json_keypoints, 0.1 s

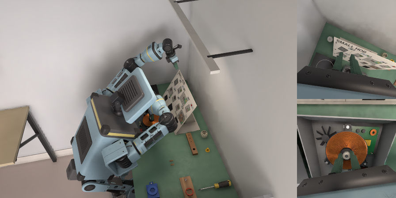R 389 123 66, 1 0 -100, 6 -100 0, 22. L 663 270 352, 29 -1 -96, 0 -100 1, 22. Base. Camera 18 -1092 1454, 21 70 -68, 93 -35 -8
{"right": {"points": [387.6, 123.7, 185.9, 387.5, 144.4, 65.9, 390.0, 102.3, 66.0]}, "left": {"points": [627.7, 271.6, 467.1, 663.0, 249.1, 352.7, 663.0, 291.1, 352.2]}, "base": [0.0, 0.0, 0.000]}

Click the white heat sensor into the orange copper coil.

{"right": {"points": [386.7, 123.7, 186.9, 386.2, 150.4, 66.8, 389.4, 96.4, 67.0]}, "left": {"points": [627.4, 271.5, 467.2, 662.7, 249.0, 352.8, 662.7, 291.1, 352.3]}, "base": [-0.1, 0.2, 0.000]}
